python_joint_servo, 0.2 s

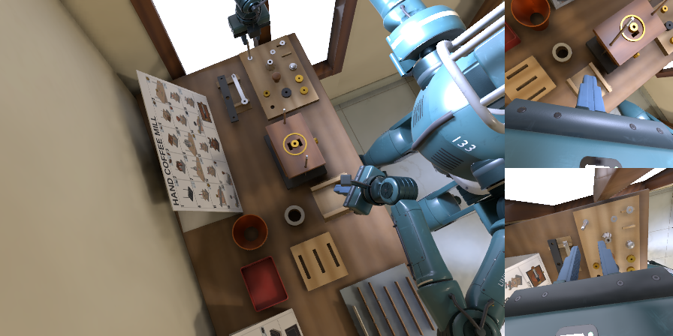R joints 71 86 -67 96 -98 96 -81, 389 -531 168, 0 -12 -99, -100 0 0, 31. L joints 105 34 -103 137 -114 60 -116, 350 9 186, 36 -41 -84, -74 -67 1, 0. Torso joints 381. Base. Camera 576 215 1241, -3 -31 -95, -93 37 -9
right.servo_j([1.242, 1.495, -1.161, 1.674, -1.710, 1.678, -1.410])
right.gripper.move(0.031)
left.servo_j([1.833, 0.595, -1.798, 2.385, -1.998, 1.045, -2.027])
left.gripper.move(0.000)
torso.move(0.381)
base.move(0.000, 0.000, 0.000)

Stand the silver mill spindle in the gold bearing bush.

right.servo_j([1.219, 1.485, -1.173, 1.615, -1.729, 1.635, -1.455])
left.gripper.move(0.001)
